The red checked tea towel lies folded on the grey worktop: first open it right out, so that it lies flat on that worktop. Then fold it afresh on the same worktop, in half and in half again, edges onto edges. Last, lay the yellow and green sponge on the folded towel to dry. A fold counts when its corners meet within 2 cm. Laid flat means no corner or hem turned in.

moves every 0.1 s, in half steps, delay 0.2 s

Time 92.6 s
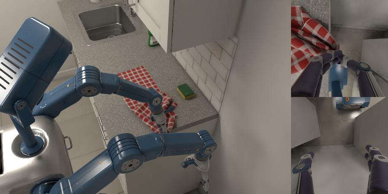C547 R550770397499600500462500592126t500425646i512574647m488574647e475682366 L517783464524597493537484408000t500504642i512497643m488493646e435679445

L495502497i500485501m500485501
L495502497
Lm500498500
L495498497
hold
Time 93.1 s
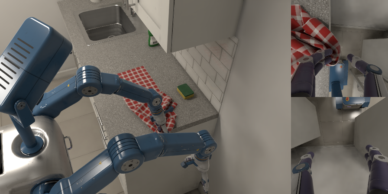C547 R550770397500600500462500592126t500425646i512574647m488574647e475682366 L517784465524597493537484408040t500529645i512473647m488472647e435680446

hold
L494476502501498502500t500506500i500494500m500494500
L492454509503496500500t500518500i500482500m500482500
L488438520506494501500t500529500i500471500m500471500
L484440531505492503500t500535500i500464500m500465500
L481450546505492503500t500528500i500473500m500473500
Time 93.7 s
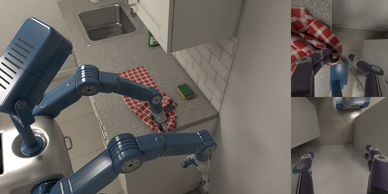C547 R550770397499600500462500592126t500425646i512574647m488574647e475682366 L517778467524597495539485409060t500539646i512463647m488462647e432676446

L475468559505490503500t500519500i500484500
L471478572507488502500t500508500i500490499m500490499
L466480582507488502500t500504499
L461482588507488502500
L459484595507488502500
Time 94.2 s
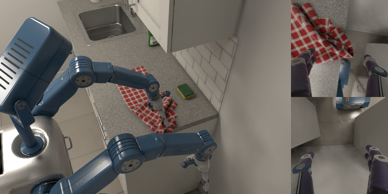C547 R550770397499600500462500592126t500425646i512574647m488574647e475682366 L512769482522598502547491412126t500574646i512428647m488428647e426671455

L457488596507486502500t500501500
L455490598507486502500
L457492596507486502500
L457494596507486502500
L456498592507486502500
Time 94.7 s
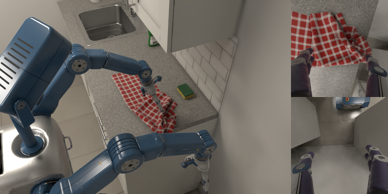C547 R550770397499600500462500592126t500425646i512574647m488574647e475682366 L502766506520598508557495418126t500576645i512426647m488426647e418670473

L460500584506488501500
L473500553506492501500
L486498521
hold
hold
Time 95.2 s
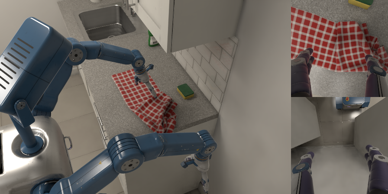C547 R550770398500600500462500592126t500425646i512574647m488574647e475682366 L494766525519597513564498423126t500575646i512426647m488426647e413672483

hold
hold
hold
L493498501
hold
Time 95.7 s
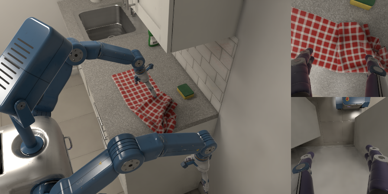C547 R550770397500600500462500592126t500425646i512574647m488574647e475682366 L494766525518597514564499423126t500575646i512426647m488426647e413672483

hold
hold
L479504535502494499500
L464510570504488499500
L456514592504486499500
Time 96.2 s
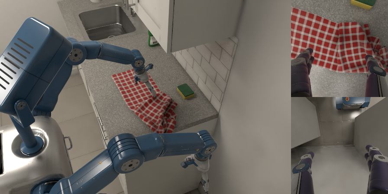C547 R550770397499600500462500592126t500425646i512574647m488574647e475682366 L493766527518597514565499424126t500575646i512426647m488426647e412672485

L455518593506486501500
L453522592507486499500
L455524588507486499500
L455526585507486499500
L456530582507486499500
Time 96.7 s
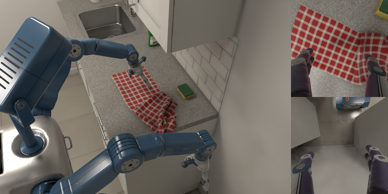C547 R550770397499600500462500592126t500425646i512574647m488574647e475682366 L484771551518596520573501432126t500575646i512426647m488426647e406680498

L454534580507486499500
L458536578507486499500
L460540571504488499500
L463544566504488499500
L468542549
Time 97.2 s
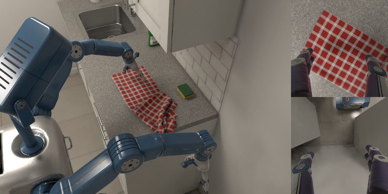C547 R550770397500600500462500592126t500425646i512574647m488574647e475682366 L475781571516595525580502440126t500575646i512426647m488426647e404691508

L475536533504494502500
L481528515
L487520503
L489512496
L489508496
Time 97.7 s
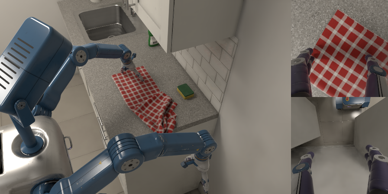C547 R550770397500600500462500592126t500425646i512574647m488574647e475682366 L472790580515595527582503443126t500575646i512426647m488426647e406699511

L489504496
hold
hold
hold
L490500503503498500500t500499500
L492500509504498499500
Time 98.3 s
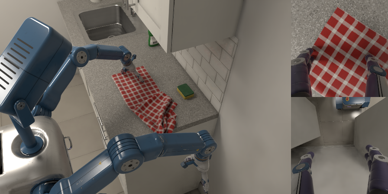C547 R550770397500600500462500592126t500425646i512574647m488574647e475682366 L472791580515595528582503443126t500576646i512426647m488426646e407699511

L494500521507500497500
L497500531509500495500
L496498537511500494500
L499498537512500493500
L497498538515500493500
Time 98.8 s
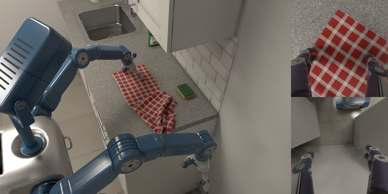C547 R550770397500600500462500592126t500425646i512574647m488574647e475682366 L473791586519593533582503443126t500576645i512426647m488425646e408703512

L498500535513500494500
L495500529511500494500m500501501
L495498519509500495500
L492498509t500498501m500502501
hold
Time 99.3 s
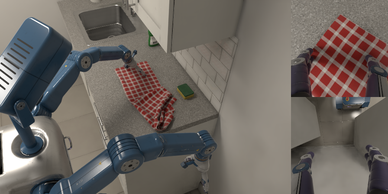C547 R550770397500600500462500592126t500425646i512574647m488574647e475682366 L476791595524588541582504442126t500576645i512426647m488425646e410708513

hold
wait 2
L486500501503498497500m500502500
L486500508506498498500
L488500517509498495500
L489500522511496494500
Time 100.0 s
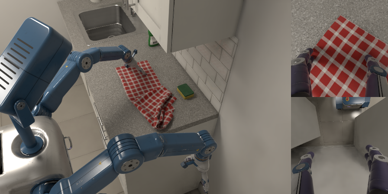C547 R550770397500600500462500592126t500425646i512574647m488574647e475682366 L476791597526587542582504442126t500575646i512426647m488426647e410709513

L490500526512496493500
L490500526515496493500t500499500
L489500524515498493500
L486500524514498492500m500501501
L487500526512496493500
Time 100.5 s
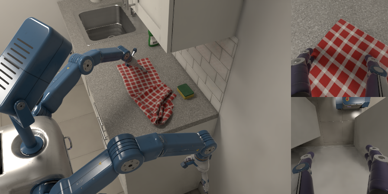C547 R550770397500600500462500592126t500425646i512574647m488574647e475682366 L478791605530581551583505444126t500575645i512426647m488427646e411714513

L487498526512496493500
L492488525514498492500t500500501m500501501
L487498506509498495500
L484502490
hold
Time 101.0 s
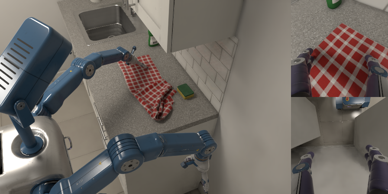C547 R550770397500600500462500592126t500425646i512574647m488574647e475682366 L479791614534573559584505445126t500575646i512426647m488427647e412722514

Lt500500499
Lm500500499
L482500487
L473510489506496501500
L480498491513496494500m500501500
